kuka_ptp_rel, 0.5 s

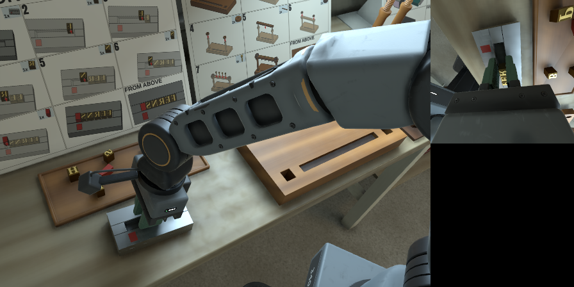R joints 3 22 118 14 34 -63, 476 3 825, 11 13 -98, 75 -66 0, 16. Torso joints 405. Camera 332 273 1389, 14 -63 -76, -91 -39 15

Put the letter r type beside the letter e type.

PTP_REL {A1 -0.06, A2 -0.07, A3 -0.06, A4 0.07, A5 0.09, A6 0.06}
GRIP(31.2)
